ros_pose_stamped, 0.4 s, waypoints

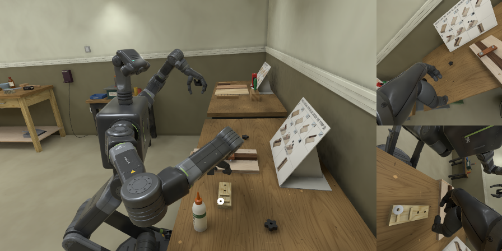R 393 -221 970, 39 28 -88, -69 72 -7, 14, tips 17 26 106, 17 68 108, 6 43 74, -10 40 66, -21 39 60. L 348 311 1162, 0 0 -100, -100 7 0, 49, tips 15 -15 125, 23 -79 125, 6 -79 125, -10 -40 66, -21 -39 60. Base. Camera 273 -976 1466, 1 93 -37, 100 -4 -7
right_pose: {position: {x: 0.3928, y: -0.2210, z: 0.9696}, orientation: {x: -0.368, y: 0.896, z: 0.060, w: 0.241}}
right_gripper: {position: 0.0143}
right_thumb: {thumb_x: 0.0169, thumb_y: 0.0262, thumb_z: 0.1064}
right_index: {index_x: 0.0174, index_y: 0.0676, index_z: 0.1078}
right_middle: {middle_x: 0.0062, middle_y: 0.0434, middle_z: 0.0742}
right_ring: {ring_x: -0.0099, ring_y: 0.0404, ring_z: 0.0663}
right_little: {little_x: -0.0212, little_y: 0.0389, little_z: 0.0597}
left_pose: {position: {x: 0.3479, y: 0.3111, z: 1.1618}, orientation: {x: -0.680, y: 0.733, z: 0.001, w: 0.000}}
left_gripper: {position: 0.0494}
left_thumb: {thumb_x: 0.0152, thumb_y: -0.0146, thumb_z: 0.1247}
left_index: {index_x: 0.0235, index_y: -0.0789, index_z: 0.1252}
left_middle: {middle_x: 0.0064, middle_y: -0.0790, middle_z: 0.1250}
left_ring: {ring_x: -0.0101, ring_y: -0.0401, ring_z: 0.0658}
left_little: {little_x: -0.0211, little_y: -0.0388, little_z: 0.0596}
base: {forward: 0.0000, left: 0.0000, turn_left: 0.000}

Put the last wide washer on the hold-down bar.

right_pose: {position: {x: 0.3796, y: -0.2729, z: 0.9609}, orientation: {x: -0.554, y: 0.780, z: 0.123, w: 0.264}}
right_gripper: {position: 0.0141}
right_thumb: {thumb_x: 0.0170, thumb_y: 0.0263, thumb_z: 0.1069}
right_index: {index_x: 0.0174, index_y: 0.0676, index_z: 0.1079}
right_middle: {middle_x: 0.0062, middle_y: 0.0434, middle_z: 0.0743}
right_little: {little_x: -0.0210, little_y: 0.0389, little_z: 0.0598}
left_pose: {position: {x: 0.3481, y: 0.3108, z: 1.1618}, orientation: {x: -0.680, y: 0.733, z: 0.001, w: 0.001}}
left_gripper: {position: 0.0491}
left_thumb: {thumb_x: 0.0149, thumb_y: -0.0145, thumb_z: 0.1249}
left_index: {index_x: 0.0235, index_y: -0.0788, index_z: 0.1252}
left_ring: {ring_x: -0.0101, ring_y: -0.0401, ring_z: 0.0654}
left_little: {little_x: -0.0209, little_y: -0.0388, little_z: 0.0597}
base: {forward: 0.0000, left: -0.0001, turn_left: 0.000}
